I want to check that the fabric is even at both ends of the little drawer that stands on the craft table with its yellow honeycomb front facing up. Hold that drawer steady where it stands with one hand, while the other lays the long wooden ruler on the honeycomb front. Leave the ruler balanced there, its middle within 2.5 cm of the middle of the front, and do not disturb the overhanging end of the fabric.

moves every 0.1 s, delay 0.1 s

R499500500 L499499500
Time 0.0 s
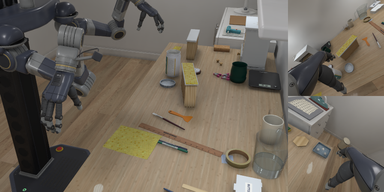C530 R444627439510599503459507409096t515488623i521606624m504606625r487607622l472604602e439633510 L508620631500600500405500531096t515512623i521394624m504394625r487393622l472396602e461633674

Lm500502500
Li498500500m500519499r500511501l500502501
Li496500500m500544485r500542494l502524507
Li495500500m502556462r502564467l506554496
Lm502542456r503552448l507562468
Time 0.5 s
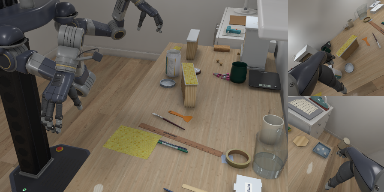C530 R444627439510599503459507409096t515488623i521606624m504606625r487607622l472604602e439633510 L508619631500600500405500531081t515512623i517394624m504438610r488436614l474422609e461633674

Li498500500m502519468r502525456l504539454
Ll502512462
Lm500501494r500500495l500500484
Lt500499500i500501500m500500495r500499495l501499494
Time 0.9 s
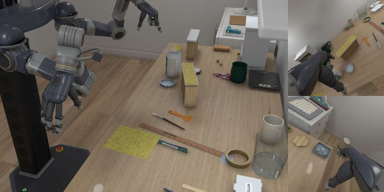C530 R444627439509599503459507409096t515488623i521606624m504606625r487607622l472604602e439633510 L508619631500600500405500531071t515512623i516395624m506457579r490461571l478461563e461633674

L499501493501503498500t500491501i499509501e500500500
L501504482501507496500t500487501i500512501e498500503
L502507473502511494500t500486500i500515496e498498503
L503508467503513493500t500488494i500514490e497497506
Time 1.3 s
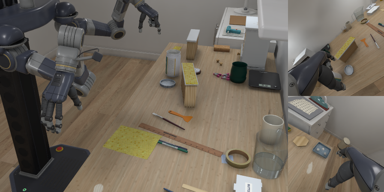C530 R444627439509599503459507409096t515488623i521606624m504606625r487607622l472604602e439633510 L509621625504600501407503537056t515502624i515405625m506457574r490460567l479461559e460633674

L504509464503515492500t500487486i501514483e498494505
L504510463502516491500t500489484i500507489e501501498
L503510462502516491500t500495491i500503493e506507489
L504510461503515492500i499499500e509508485
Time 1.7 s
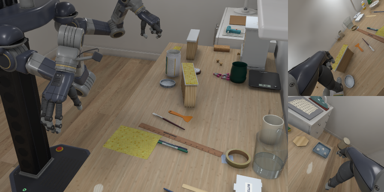C530 R443627439510599503459507409096t515488623i521606624m504606625r487607622l472604602e439633510 L511626607519598504421513560032t516486609i516421609m506457574r490460567l479461559e461632674

L504510462503515492500t500497500i500502500m500500498r500500498l500500499
L504510463502516491500t500498497i500501498m500500501r500500499l500500501e508514480
L504510463502516491500t500499500i501502499m500500499r500500499l500501500
L504510463503515491500t500499500i501502498m500500497r500500497l500500498
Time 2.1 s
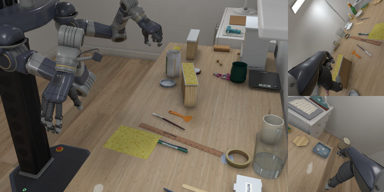C530 R444627439509599503459507409096t515488623i521606624m504606625r487607622l472604602e439633510 L514630593530595502437518576029t516484608i516423608m506457574r490460566l479461559e464635668

L504510463503515491500t500500499i500500499m500500501r500500501l501500500
L504510463502516491500i500499500m500500502r500500501l500500501
L504511464502516491500
L504511464503516492500
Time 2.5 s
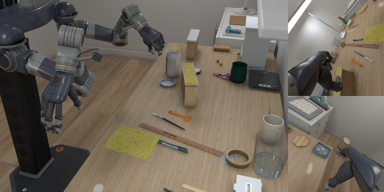C530 R444627439510599503459507409096t515488623i521606624m504606625r487607622l472604602e439633510 L517635574544590497463521590029t516484607i516423608m506457574r490460566l479461560e467640658

L504510464503516492500e506501484
L504510464502515491500e506500484
L505510464502515491500
L505510464503516491500
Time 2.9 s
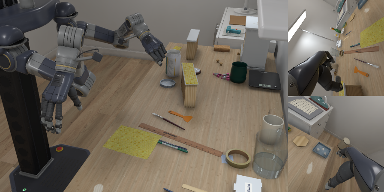C530 R444627439510599503459507409096t515488623i521606624m504606625r487607622l472604602e439633510 L519639559552585490485520597029t516484607i516422608m506457575r490460566l478461560e469640653

L504510464503516491500
L504511464502515492500
L505511464502515492500
L505510464503516491500
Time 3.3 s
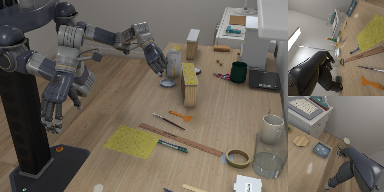C530 R443627439510599503459507409096t515488623i521606624m504606625r487607622l472604602e439633510 L522645540560578480514515598029t516484607i516422608m506457575r490460566l478461560e472640641

L505509465503516491500
L505509465502516491500
L505510465502515492500e502494471
L505510466503515492500e501492469
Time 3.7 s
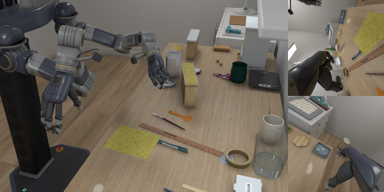C530 R443627439509599503459507409096t515488623i521606624m504606625r487607622l472604602e439633510 L524649523563571468538508592029t516484607i516422608m506457575r490460566l478461560e473638628

R499499501 L504508469502514492500e499495469
L503507473502512493500e497496472
L502504483501508495500e498496479
L500501494
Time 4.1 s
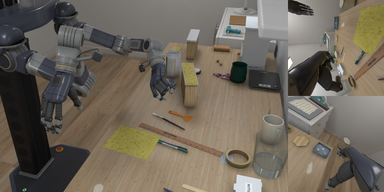C530 R444627439510599503459507409096t515488623i521606624m504606625r487607622l472604602e439633510 L526652512563566460553501585029t516484607i516422608m506457575r490460566l478461560e472636618

hold
hold
hold
hold
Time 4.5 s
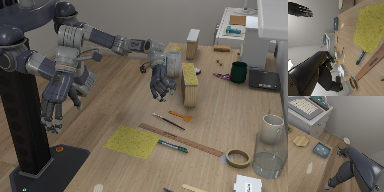C530 R443627439510599503459507409096t515488623i521606624m504606625r487607622l472604602e439633510 L526653511563566459554500584029t516484607i516422608m506457575r490460566l478461560e472636617

hold
L499499502
hold
L498499502
hold
L499499501
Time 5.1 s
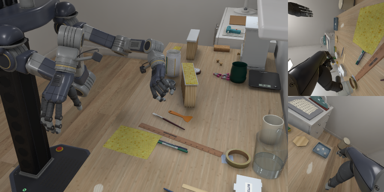C530 R443627439510599504459507409096t515488623i521606624m504606625r487607622l472604602e439633510 L526652511563566459554500584029t516484607i516422608m506457575r490460566l478461560e472636617

R499500501
R499504501e500505500 L499503501e500503498
R499510501e500511500 L499510501e500510498
R499516501e500517500 L499517501e500517498
R499522501e500522501 L499522501e499521498
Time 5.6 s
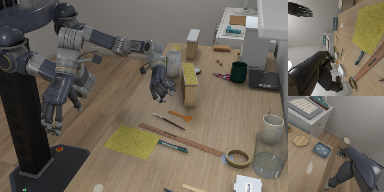C530 R443630439510599504459507409096t515488623i521606624m504606625r487607622l472604602e439637510 L526656511563566459554500584029t516484607i516422608m506457575r490460566l478461560e472640617

R499523501e500522501 L499522501e499521499
R499519501e500520500 L499519501e500519498
R499517501e500519500 L499518501e500518498
R499516501e500518500 L499516501e500517498
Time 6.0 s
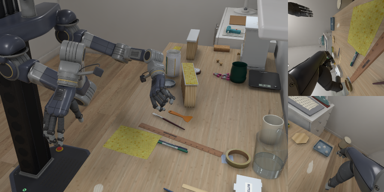C530 R443639439510599504459507409096t515488623i521606624m504606625r487607622l472604602e439645510 L526665511563566459554500584029t516484607i516422608m506457575r490460566l478461560e472647617

R499517501e500518500 L499517501e500518498
R499518501e500519500 L499518501e500518498
R500517501e500518500 L499518501e500518498
R500516501e500517500 L499516501e500517498
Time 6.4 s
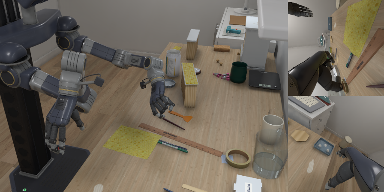C530 R443648439510599504459507409096t515488623i521606624m504606625r487607622l472604602e439655510 L526674511563566459554500584029t516484607i516422608m506457575r490460566l478461560e472657617

R499516501e500517500 L499516501e500517498
R499516501e500517500 L499515501e500517498
R499515501e501516499 L499514501e500516498
R499510501e501513498 L499511501e501514498
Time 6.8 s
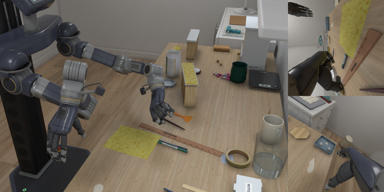C530 R443655439510599503459507409096t515488623i521606624m504606625r487607622l472604602e439661510 L526681511563566459554500584029t516484607i516422608m506457575r490460566l478461560e472663617

R499504501
hold
hold
hold
